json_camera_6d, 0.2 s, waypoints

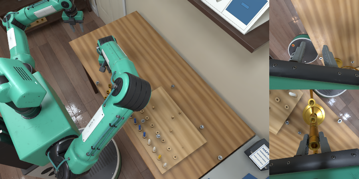R -116 -100 1056, 2 48 88, -99 -9 7, 25. L -344 -365 1191, 3 48 88, 100 0 -4, 44. Base. Camera 1146, -3 -48 -88
{"right": {"position": [-0.116, -0.100, 1.056], "rotation": [-0.111, 0.875, -0.471, -0.993, -0.087, 0.074], "gripper": 0.025}, "left": {"position": [-0.344, -0.365, 1.191], "rotation": [0.019, -0.877, 0.480, 0.999, 0.002, -0.037], "gripper": 0.044}, "base": [0.000, 0.000, 0.000]}

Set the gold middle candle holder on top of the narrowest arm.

{"right": {"position": [-0.116, -0.098, 1.057], "rotation": [-0.543, 0.742, -0.394, -0.839, -0.467, 0.278], "gripper": 0.016}, "left": {"position": [-0.344, -0.365, 1.191], "rotation": [0.019, -0.877, 0.480, 0.999, 0.001, -0.037], "gripper": 0.044}, "base": [0.000, 0.000, 0.000]}
